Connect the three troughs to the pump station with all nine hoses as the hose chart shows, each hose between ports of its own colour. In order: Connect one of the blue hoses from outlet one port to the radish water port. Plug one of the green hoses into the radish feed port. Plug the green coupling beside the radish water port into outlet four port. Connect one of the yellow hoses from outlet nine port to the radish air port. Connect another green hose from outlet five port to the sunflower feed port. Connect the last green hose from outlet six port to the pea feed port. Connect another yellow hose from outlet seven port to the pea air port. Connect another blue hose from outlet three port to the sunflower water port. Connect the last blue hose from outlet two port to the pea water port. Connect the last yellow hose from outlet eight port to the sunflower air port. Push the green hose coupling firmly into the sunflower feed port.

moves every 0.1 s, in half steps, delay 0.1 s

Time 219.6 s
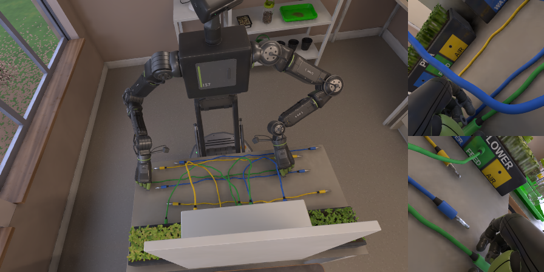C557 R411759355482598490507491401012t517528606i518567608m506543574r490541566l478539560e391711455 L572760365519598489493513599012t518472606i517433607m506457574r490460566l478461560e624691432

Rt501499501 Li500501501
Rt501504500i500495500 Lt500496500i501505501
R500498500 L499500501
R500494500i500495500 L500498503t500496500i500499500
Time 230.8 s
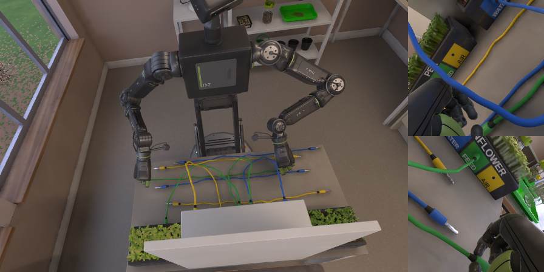C557 R412752355477597494507495400001t518535606i518557608m506545563r490542557l478541551e389709452 L571753364524597493499507600000t518464606i518440608m506456574r490460566l479461559e625688430

Lt500499500i500505500
Lt500498500i500505500
Lt500498500i500505500
L501496501501500501500t500506500i499492500
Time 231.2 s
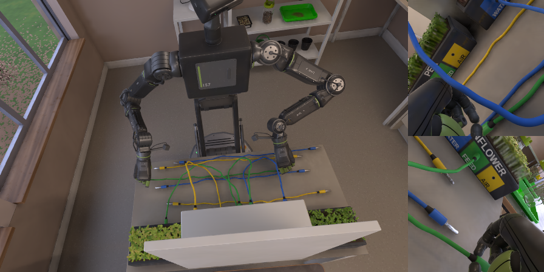C557 R412752355477597494507495400001t518535606i518557608m506545563r490542557l478541551e389709452 L571753364524597493499507600000t518462606i519446608m506457575r490460566l479461560e625688430

L506484500504500504500t499511501i498487500
L508470500507500507500
L510464502507500507500t500505500
L508468500507500507500
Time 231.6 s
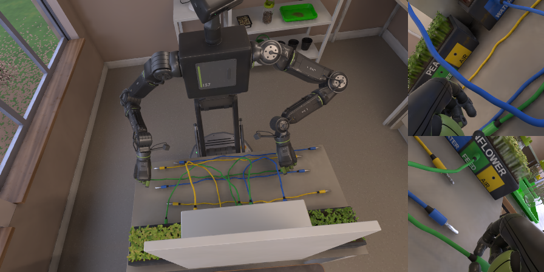C557 R412752355477597494507495400001t518535606i518557608m506545563r490542557l478541551e389709452 L572749365520598497498503600011t517472607i517435608m506457575r490460566l479461560e626685430

L506482500
L501492501
hold
hold
L499516501497502500500
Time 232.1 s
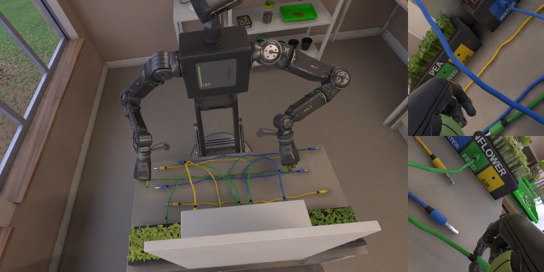C557 R412752355477597494507495400001t518535606i518557608m506545563r490542557l478541551e389709452 L573745365518598499498501600012t517472606i517434608m506457575r490460566l479461560e628682431

L496534501493502498500
L493542501492502500500
L494542500492502500500
L497536500
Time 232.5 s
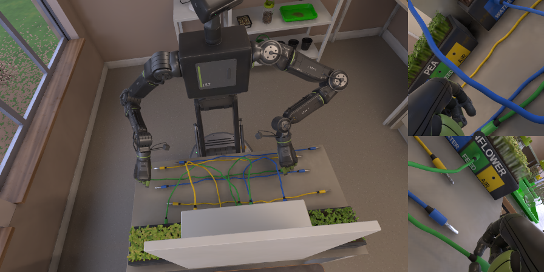C557 R412752355477597494507495400001t518535606i518557608m506545563r490542557l478541551e389709452 L572751365518598495499505600012t517472606i517434608m506457575r490460566l479461560e627685432

L499530501
L499522501
L500514503
L501506507
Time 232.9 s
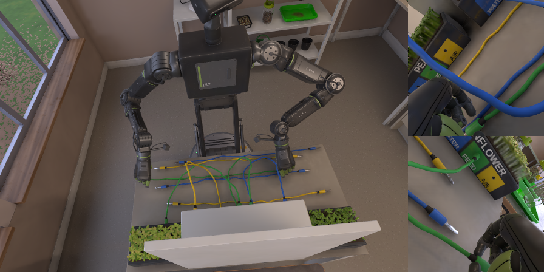C557 R412752355477597494507495400001t518535606i518557608m506545563r490542557l478541551e389709452 L572759364518598493500507600012t517472606i517434608m506457575r490460566l479461560e625689432

L500502511
L500500514
L501502516i500501499
L501502516e504492502
